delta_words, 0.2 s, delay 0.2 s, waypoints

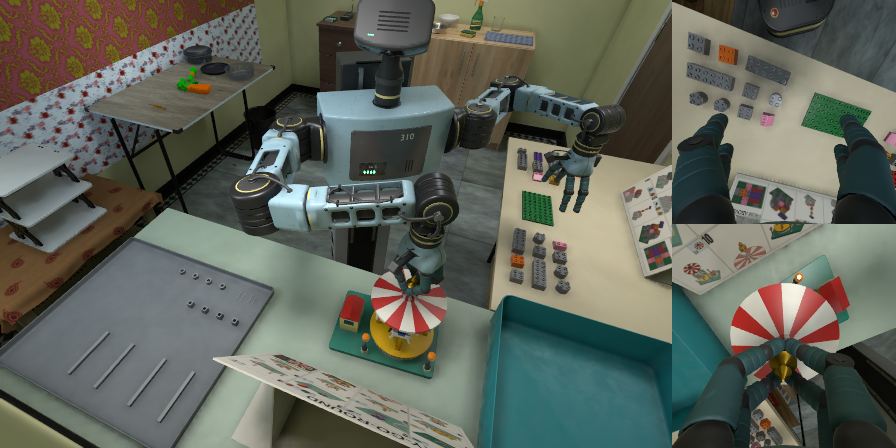R 162 581 438, 0 100 0, -68 0 74, 0, tips 19 -6 130, 19 7 130, -19 5 129, -19 -6 130. L 639 617 785, 0 100 1, 6 -1 100, 112, tips 19 66 131, 19 -66 131, -19 -66 131, -19 66 131. Base. Camera 1575, 0 69 73, 100 -1 0

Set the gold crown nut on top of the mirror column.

R left 2 away 1 cw 1t499505498i500492497m500494498r500506497 L right 0 tipaway 0t500500499i500500500m500500500r500500500 B500500500
